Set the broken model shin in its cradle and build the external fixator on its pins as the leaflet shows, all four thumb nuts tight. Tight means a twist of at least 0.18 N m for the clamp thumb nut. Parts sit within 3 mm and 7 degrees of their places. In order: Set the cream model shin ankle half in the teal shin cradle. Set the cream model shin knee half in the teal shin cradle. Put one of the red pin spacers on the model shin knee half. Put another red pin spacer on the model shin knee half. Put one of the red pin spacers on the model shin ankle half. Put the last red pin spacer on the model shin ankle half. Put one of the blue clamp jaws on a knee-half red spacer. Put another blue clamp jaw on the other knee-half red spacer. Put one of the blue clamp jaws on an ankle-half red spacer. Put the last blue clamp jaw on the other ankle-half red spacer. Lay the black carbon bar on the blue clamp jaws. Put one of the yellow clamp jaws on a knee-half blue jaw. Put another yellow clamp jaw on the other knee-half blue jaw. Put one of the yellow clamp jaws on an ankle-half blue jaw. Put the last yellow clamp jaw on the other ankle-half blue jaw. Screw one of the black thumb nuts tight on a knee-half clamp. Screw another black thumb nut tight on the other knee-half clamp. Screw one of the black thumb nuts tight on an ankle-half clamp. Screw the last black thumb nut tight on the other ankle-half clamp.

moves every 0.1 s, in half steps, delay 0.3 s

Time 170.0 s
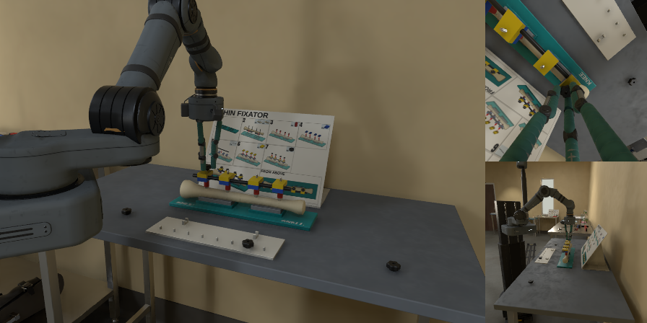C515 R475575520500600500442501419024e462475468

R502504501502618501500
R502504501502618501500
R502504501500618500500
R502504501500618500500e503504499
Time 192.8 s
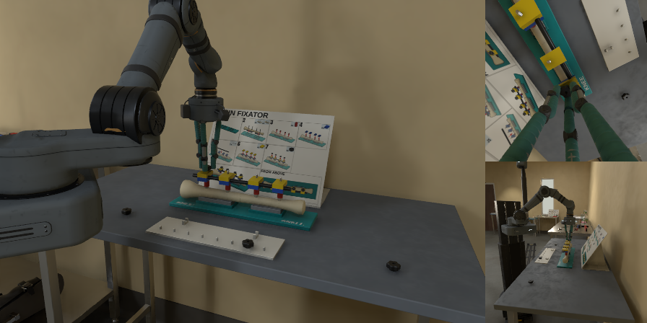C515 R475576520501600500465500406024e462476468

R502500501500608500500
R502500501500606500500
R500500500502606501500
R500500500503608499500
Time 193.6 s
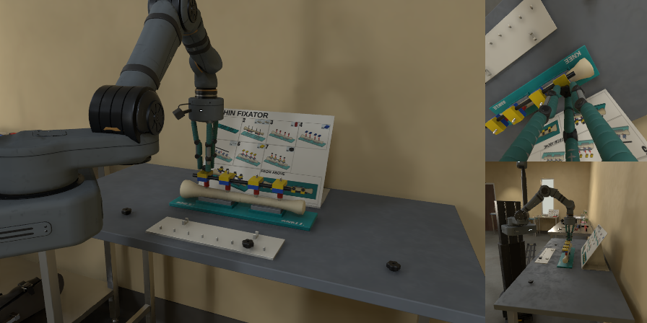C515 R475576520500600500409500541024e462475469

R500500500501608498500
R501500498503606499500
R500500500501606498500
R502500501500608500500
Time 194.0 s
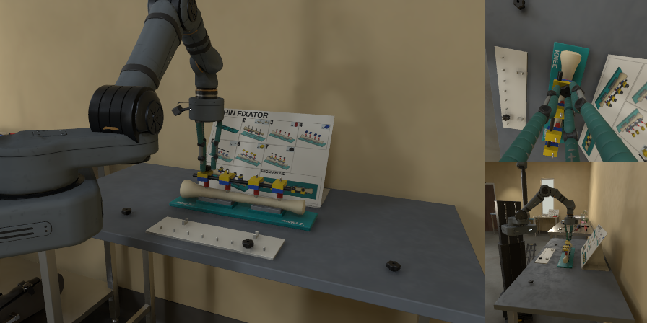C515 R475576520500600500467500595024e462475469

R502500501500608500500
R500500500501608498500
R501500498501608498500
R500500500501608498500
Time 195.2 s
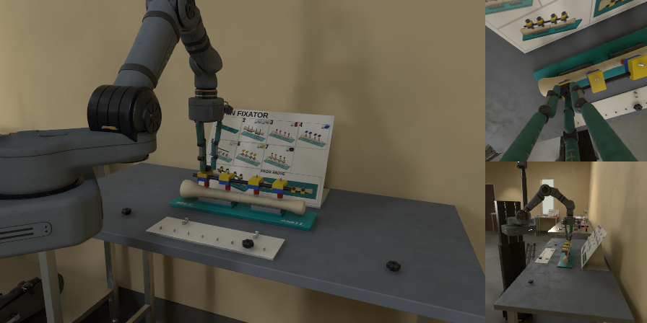C515 R475576520500600501600500499024e461473470

hold
hold
R500500500
hold
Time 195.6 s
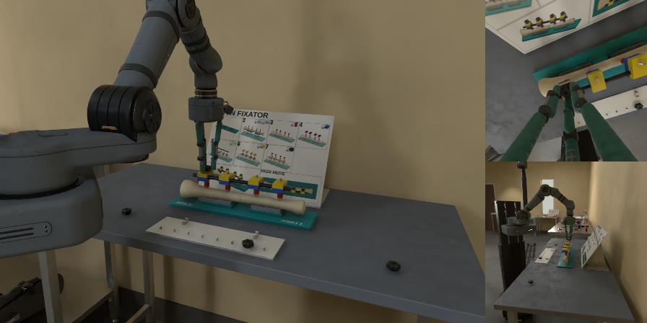C515 R476576520500600501600500496032e461473470

hold
R500490500
R500472500
R491464497500496500500
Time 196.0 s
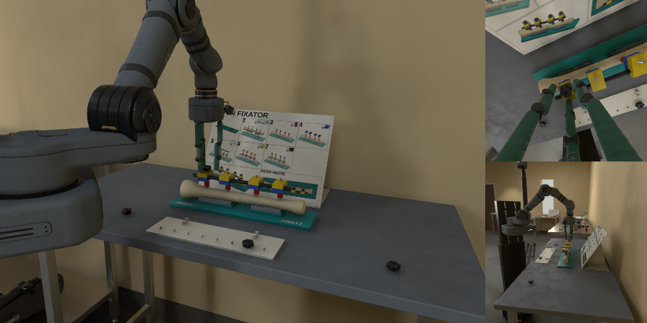C515 R475576520500600501600500496042e461473470

R474470491498490499500
R455482484498474499500
R440492479498452499500
R430496475500434500500
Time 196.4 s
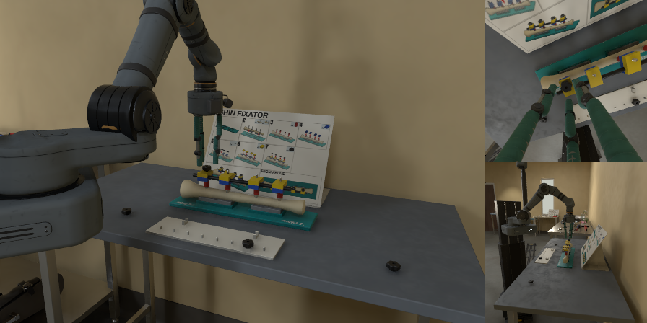C515 R472569518501600500600499502042e459470467

R426500474499424502500
R425504471499418502500
R425506471497416501500
R426508474497416501500
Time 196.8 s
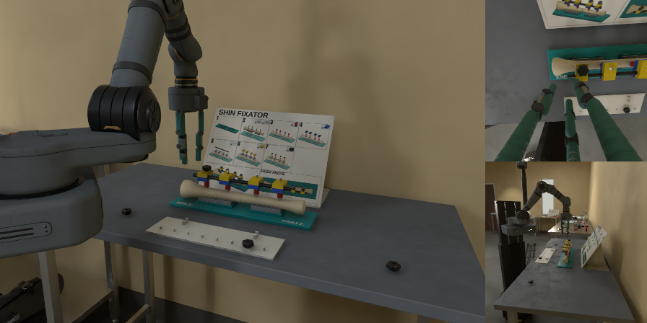C515 R458569514501600501590499544042e452466462

R428512477499418502500
R428518475499416502500
R430522475500416500500
R432530476500418500500
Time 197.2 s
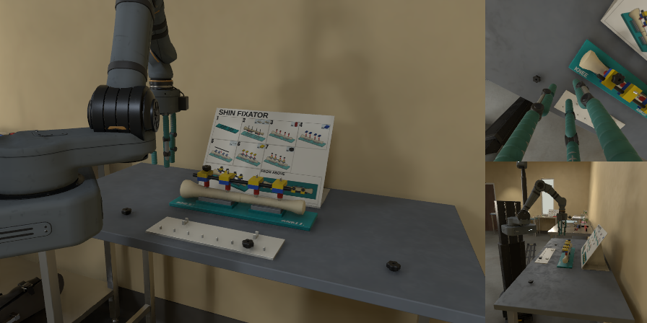C515 R442571508500600500546500589042e445463459

R438540478499418502500
R447550481497420501500
R459554485499426502500
R470554489499442502500e483530519
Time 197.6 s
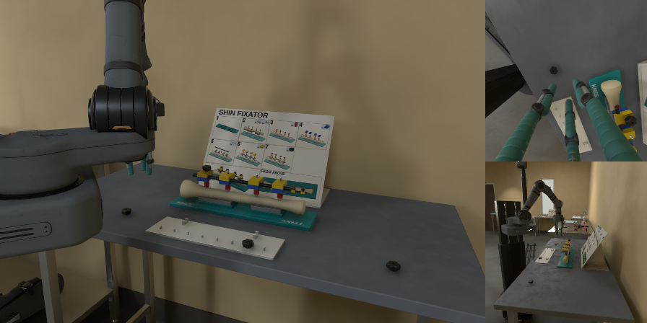C515 R427577503501600501484500599042e437464460

R482552491499460502500e486528523
R493544495501478503500e489520524
R498530499501490503500e497514514
R499514502500498500500e498510506
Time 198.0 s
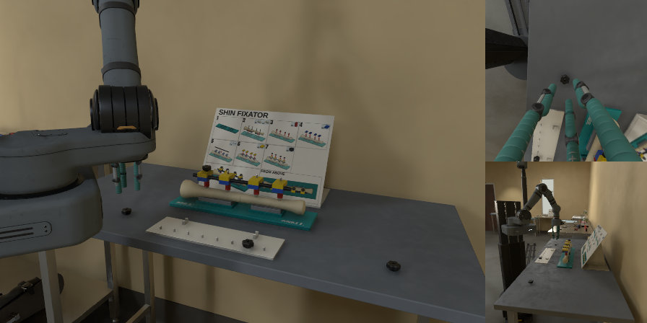C515 R420589500501600500442501582042e432469466

hold
hold
hold
hold
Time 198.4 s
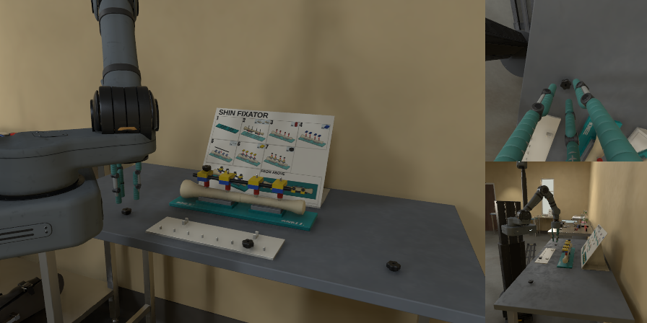C515 R420593500500600500439500579042e431472468

R501518498
R501534498
R501542498
R500540500
R500528500
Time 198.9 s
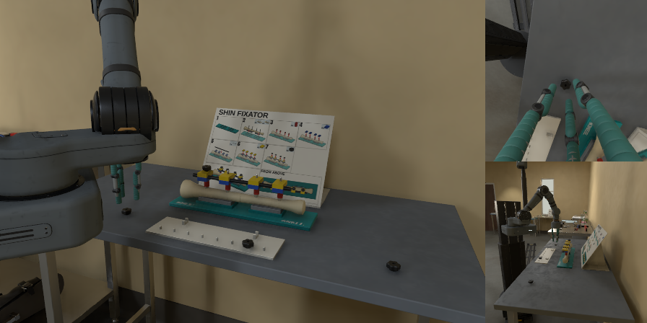C515 R420596500500600500439500579042e431474470

R498514499
R498506499
R500502500
hold
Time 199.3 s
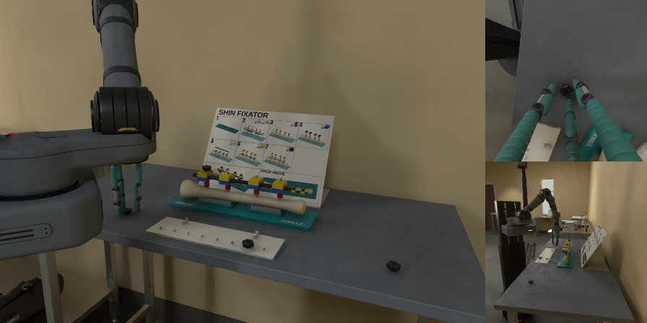C515 R420603500500600500439500579042e429478473

R502500501499500502474
hold
R500500500
hold
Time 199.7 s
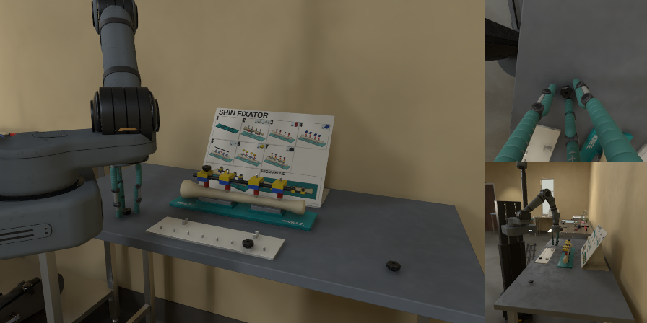C515 R420604500500600500439500579042e430478473

hold
hold
hold
hold
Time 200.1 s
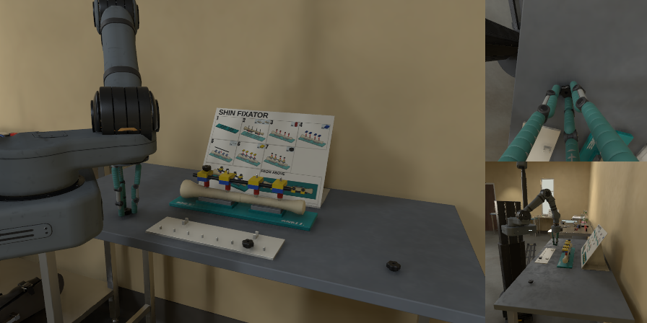C515 R420604500499600500439500579024e430478473

R500500500500500500490
hold
hold
hold
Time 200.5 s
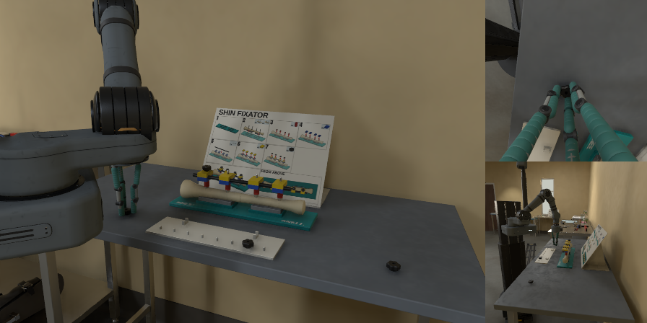C515 R420604500499600500439500579024e430478473

hold
R500480500
R502458501500496500500
R506440500500482500500
R515434501501466498500
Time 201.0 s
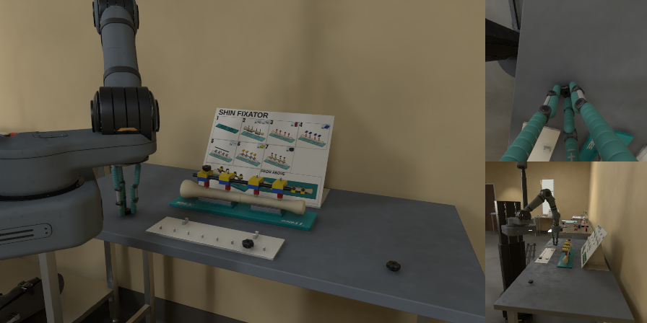C515 R420601500499600500439500579024e430477472

R522436504501450498500
R528442506498438499500
R535448508498430499500
R545454510498424499500
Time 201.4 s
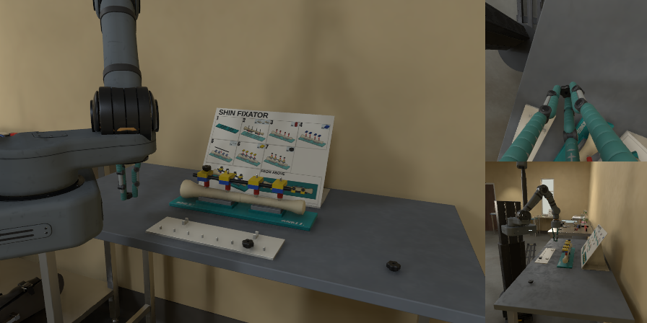C515 R423588500500600501422499562024e434469464

R554458510500422500500
R558464510500420500500
R559470512501420498500
R561474513501420498500
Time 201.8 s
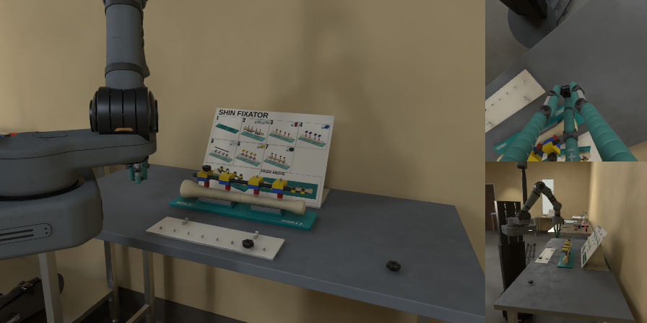C515 R432578502499600500401499511024e441465459

R564478512499420497500
R566484511498422499500
R567486513500420500500
R567488515501422498500
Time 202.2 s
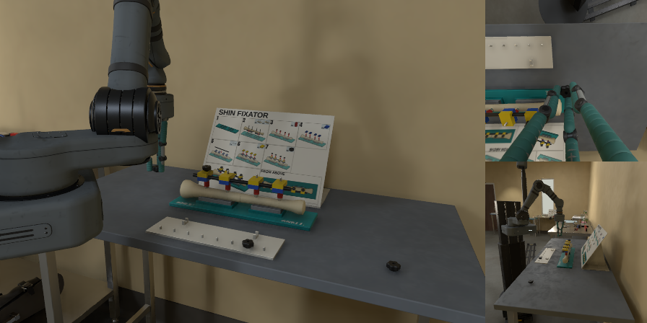C515 R446572505500600500412500453024e448464456

R566492513501422498500
R566494513501420498500
R567494513500420500500
R567496513500420500500
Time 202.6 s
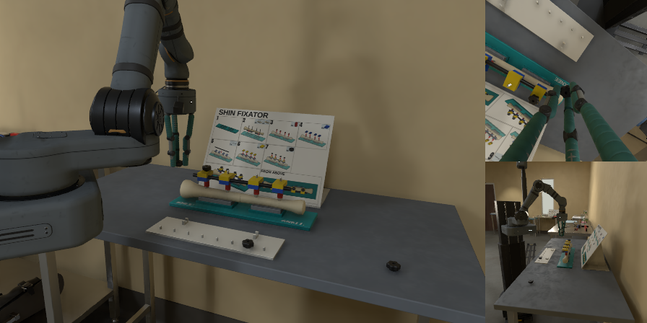C515 R460569507500600500453500412024e454466457

R567498513501420498500
R567500513503424499500
R569502514503434499500
R569504514501446498500
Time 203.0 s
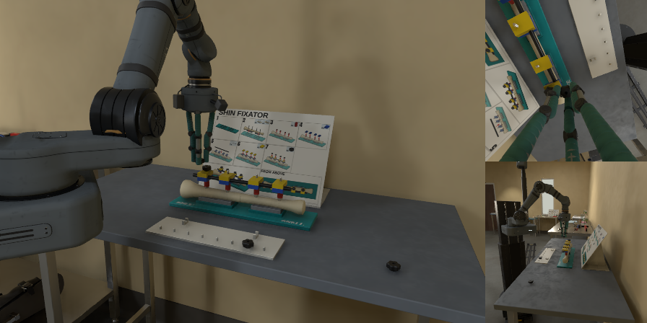C515 R475568510500600499512499401024e461469459

R555508511501466498500
R540512508500482500500
R520514505
R506514502
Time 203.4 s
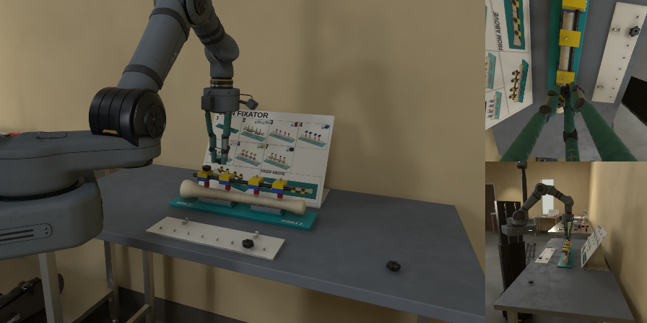C515 R489569513500600500550500413024e469473462

hold
R498502499
R500500500
hold
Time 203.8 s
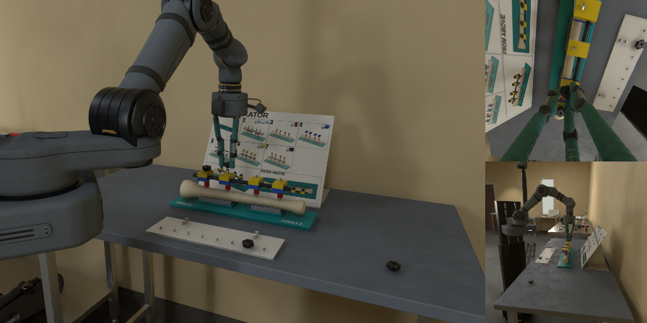C515 R492572513500600500552500415024e471475463

hold
R500504500
R500506500
R500506500
R500504500
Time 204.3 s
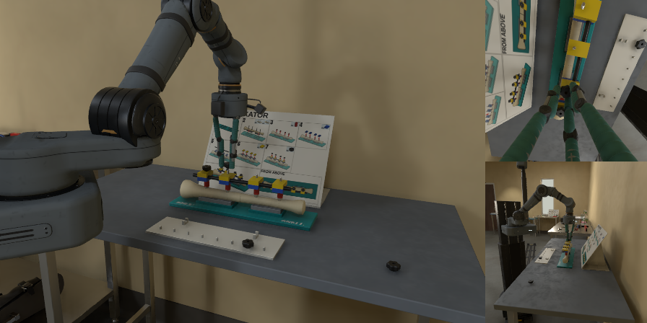C515 R492572513500600500552500415024e471475463

R500506500
R500506500
R500506500
R500508500
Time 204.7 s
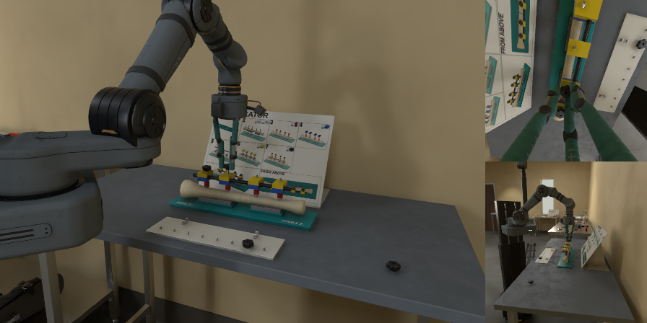C515 R492573513500600500552500415024e471476464

R500508500
R500508500503500499500
hold
R500502500500500500500
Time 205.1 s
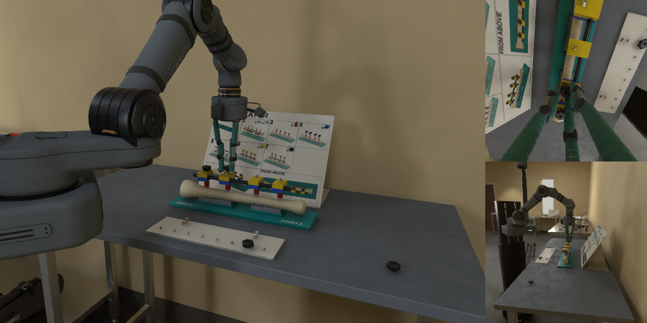C515 R492575513500600500552500415024e471476464

hold
hold
R500502500500522500504
R500502500500550500500
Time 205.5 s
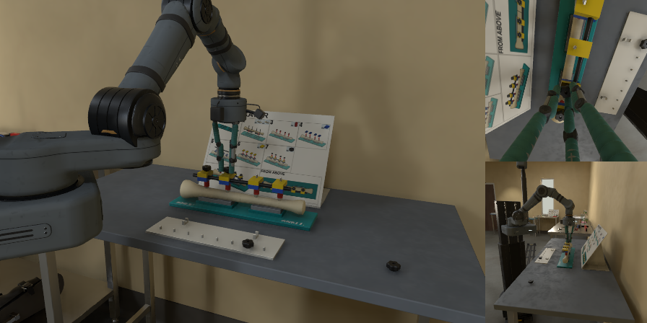C515 R492575513500600500552500415024e471476464

R500502500500580500500
R500502500499602502500
R500502500499614502500
R500502500500618500500
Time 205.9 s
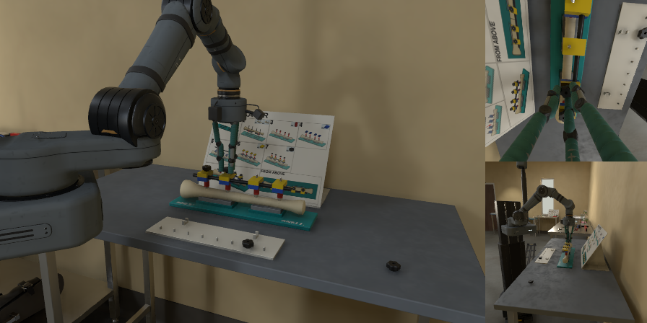C515 R492575513500600500529500404024e471476464

R500502500500616500500
R500502500500616500500
R500502500502618501500
R501502498502618501500
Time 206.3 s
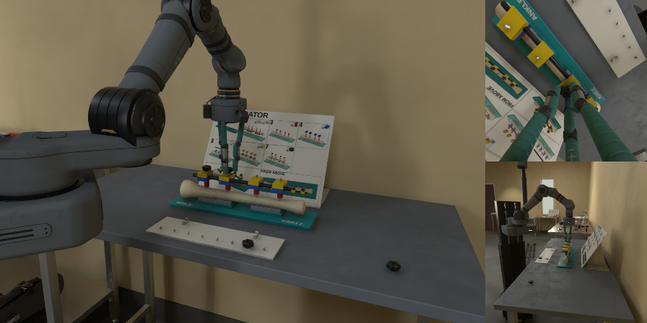C515 R492575513501600500446500416024e470475465

R500502500500618500500
R502502501499618502500
R502502501502616501500e505500498
R500502500502616501500
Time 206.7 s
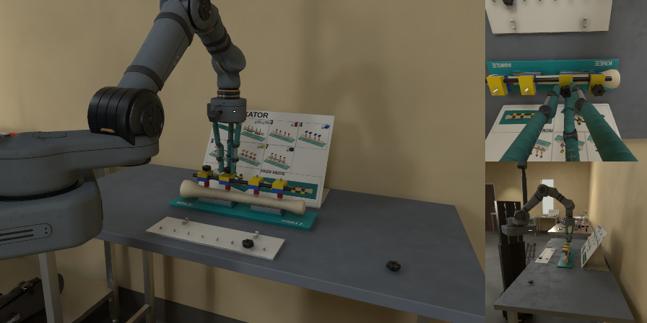C515 R491575513501600500401501489024e470474466

R501502498502616501500
R502502501500618500500
R502502501500618500500
R500502500500616500500
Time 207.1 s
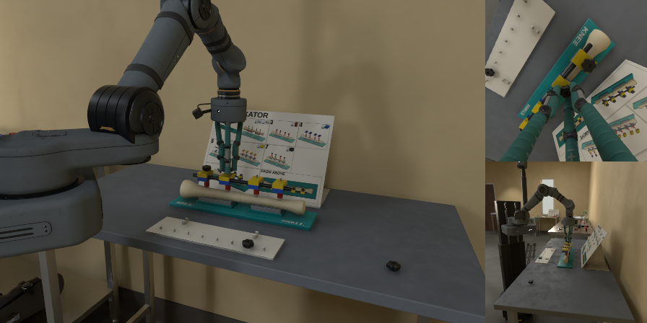C515 R492575513500600500436500577024e470474466

R500502500500618500500
R500502500500618500500
R500502500500616500500
R500502500500616500500
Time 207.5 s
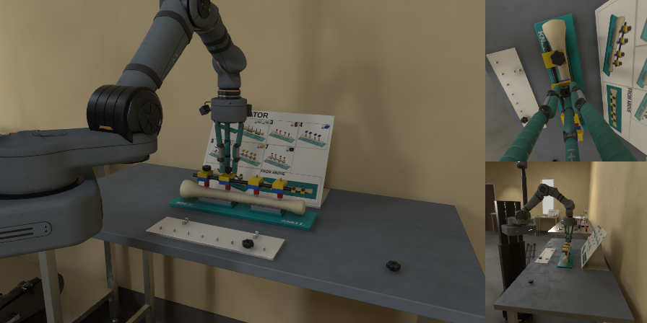C515 R492575513500600500509500600024e469473467

R500502500500618500500
R500502500500618500500
R500502500500618500500
R500502500500614500500
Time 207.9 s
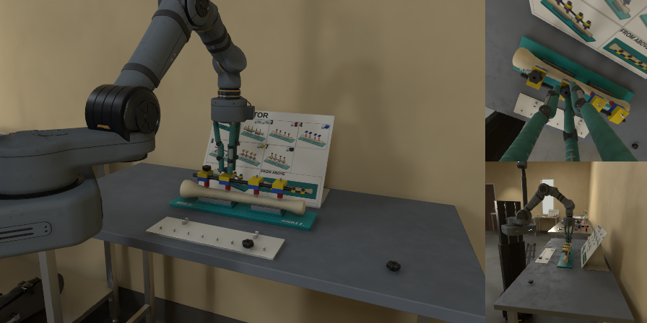C515 R492575513500600500588500547024e468472468

R500502500500590500500
R500502500500560500514
R500502500500512500511
R500500500500464500500
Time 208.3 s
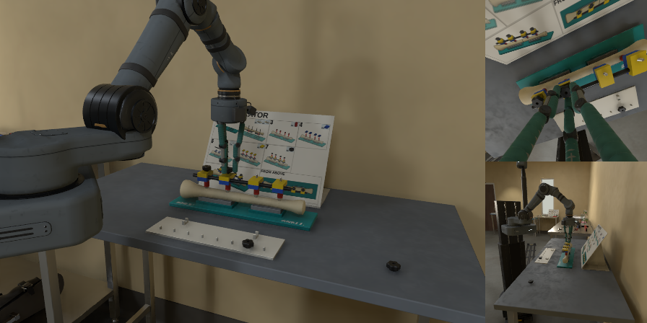C515 R492575513500600500595500469024e467471469

R500498500500422500500
R500496500500394500500
R500496500500382500500
R502498501500380500500
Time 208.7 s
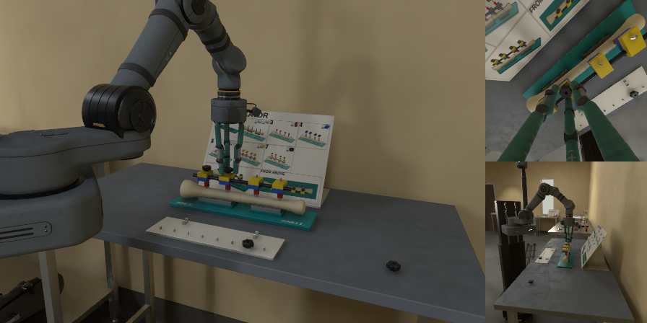C515 R492576513500600500598500479035e467472469

R500500500500382500500
R500500500500382500500
R500500500500382500500
R500500500500382500500
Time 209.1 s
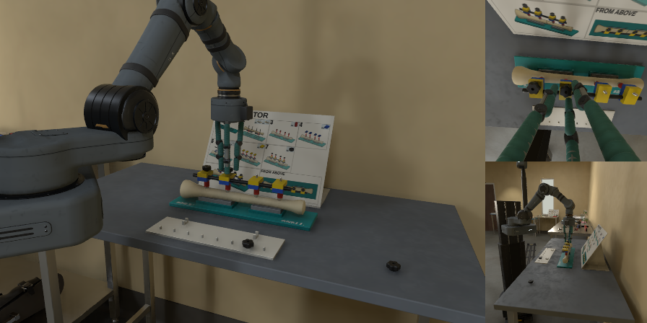C515 R492575513500600500579500562035e468472468

R500500500500382500500
R500500500500382500500
R500500500500382500500
R502500501500382500500
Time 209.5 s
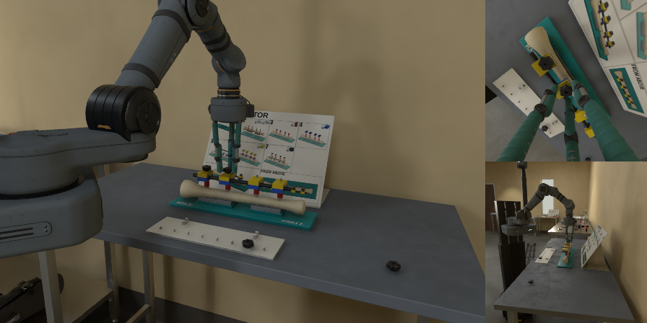C515 R492575513500600500501500600035e469473467

R502500501500382500500
R500500500499382502500
R500500500500380500500
R500500500500382500500
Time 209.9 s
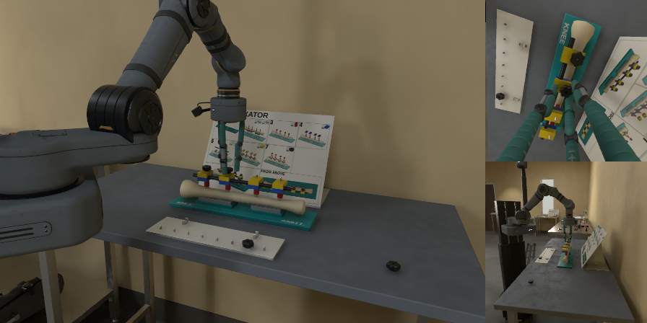C515 R492575513501600500423500564035e469473466

R498500499498382499500
R500500500500382500500
R500500500500382500500
R501500498500382500500
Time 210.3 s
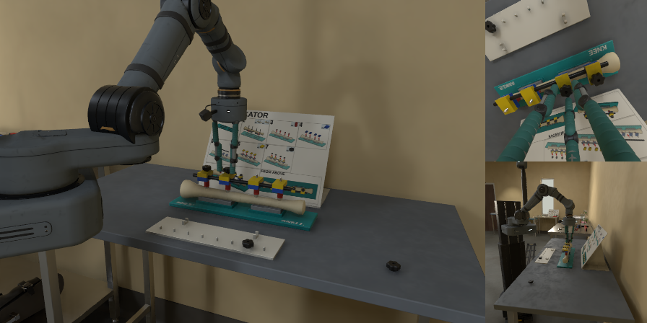C515 R492575513500600500402500479035e470474465

R500500500500382500500
R500500500500384500500
R500502500500392500500
R502502501500406500500
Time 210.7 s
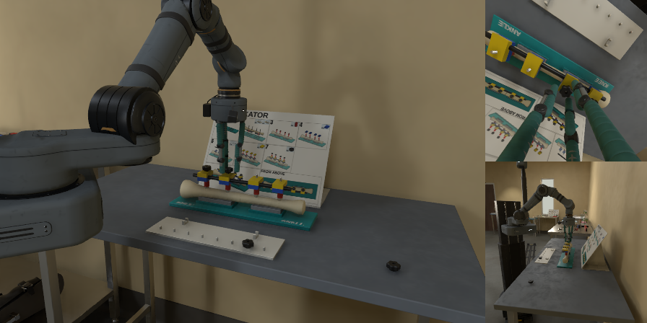C515 R492575513500600500455500411035e471475464

R500500500501442498500
hold
R500500500500498500500
hold
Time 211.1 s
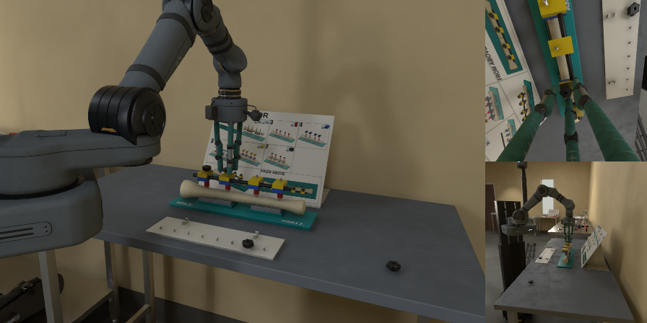C515 R492575513500600500528500404035e471475464

hold
R499500502500542500483
R497498501500584500500
R498500499500606500500e501502498
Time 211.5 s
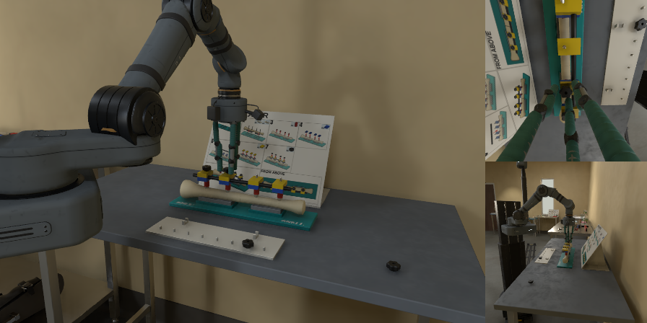C515 R492575513500600500532500405035e471475464

R500500500500614500500
R503500499500618500500
R502500501499618502500
R500500500500618500492
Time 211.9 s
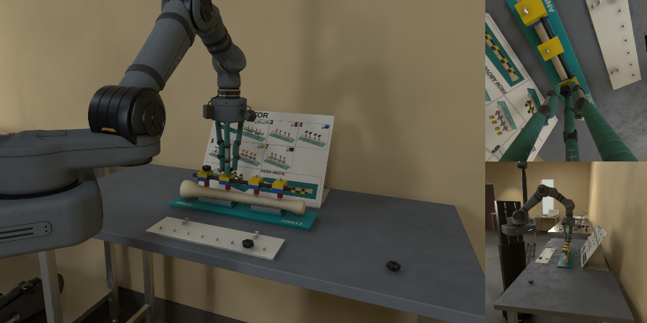C515 R492575513500600500470500405025e471475464

R500500500500620500500
R500500500502620501500
R500500500500618500500
R500500500500618500500
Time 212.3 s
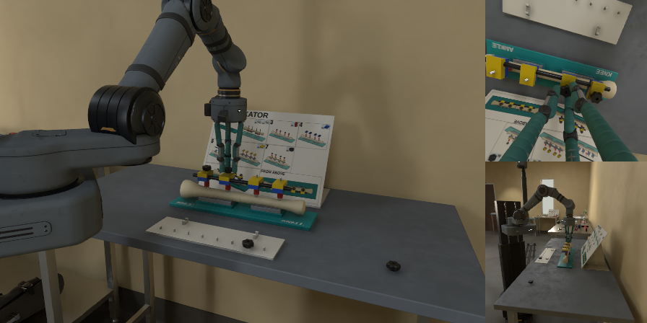C515 R492575513501600500407500463024e470475465

R500500500502618501500
R500500500502618501500
R500500500500618500500
R500500500500618500500
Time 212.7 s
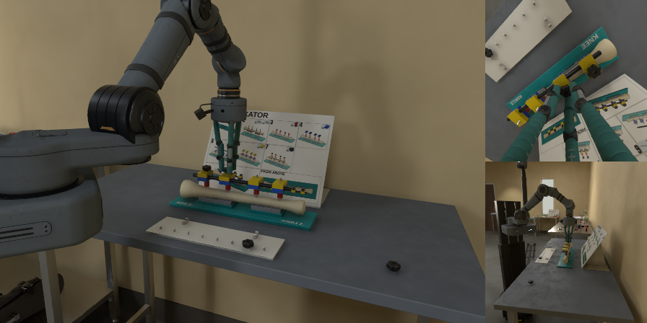C515 R492575513500600500413500550024e470474466

R500500500502618501500
R500500500502618501500
R502500501500620500500
R502500501500618500500
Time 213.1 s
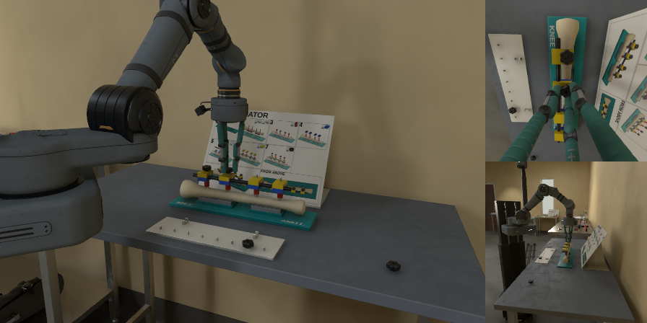C515 R492575513500600500485500599024e469473467

R500500500500618500500
R500500500500618500500
R500500500500618500500
R500500500500618500500
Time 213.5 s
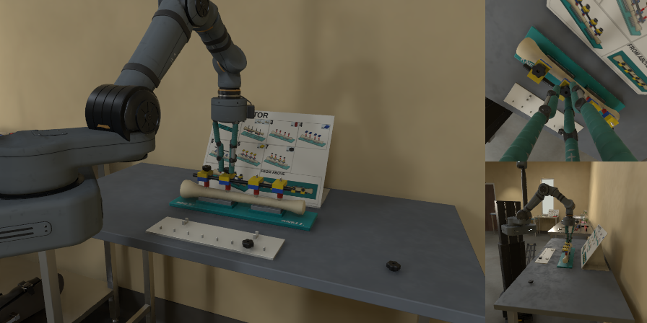C515 R492575513500600500568500574024e468472468

R501500498500614500500e498500499
R500500500500592500500
R500500500500560500514
R500500500500510500511
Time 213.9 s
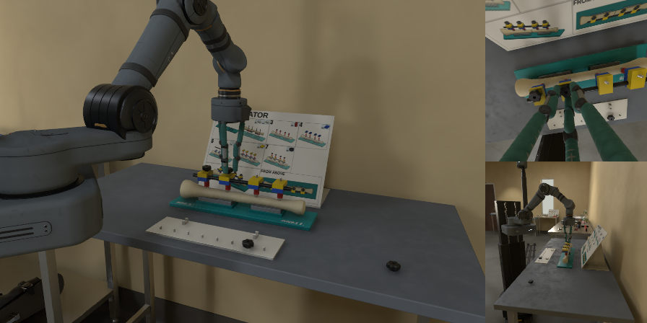C515 R492575513500600500600500493024e467472468

R502500501500464500500
R502500501500422500500
R500500500500394500500
R498500499500384500500
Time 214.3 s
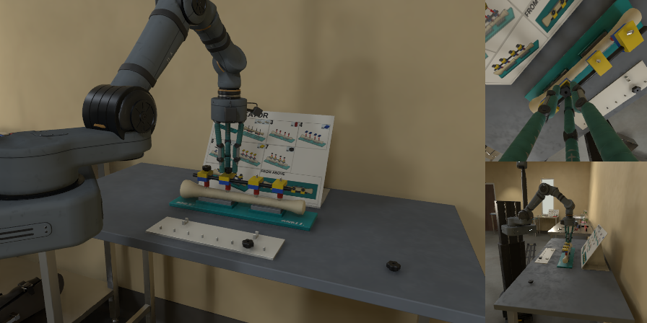C515 R492575513500600500594500466032e467472468

R500500500500382500500
R500500500500380500500
R500502500500382500500
R500500500500382500500
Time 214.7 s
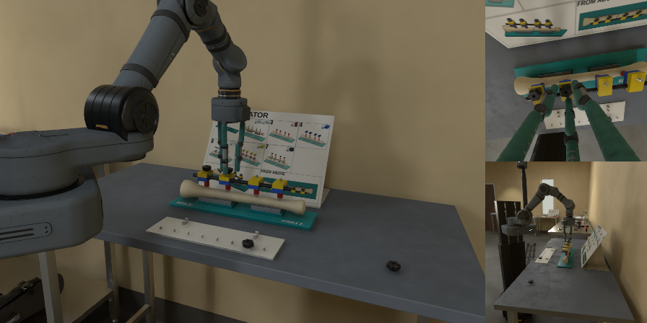C515 R492575513500600500591500542035e468473468

R500500500500382500500
R500500500502382501500
R501500498502384501500
R500500500500382500500
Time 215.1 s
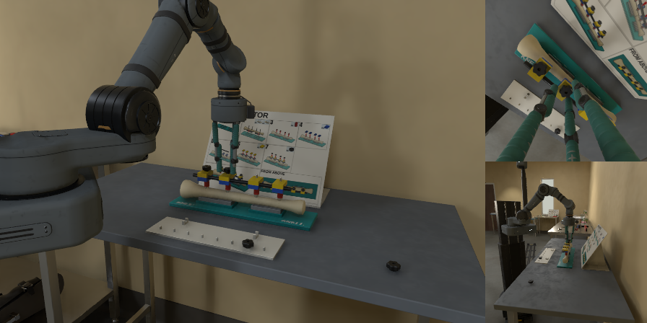C515 R492575513500600500523500597035e469473467

R500500500500382500500
R500500500500382500500
R500500500500382500500
R500500500500382500500
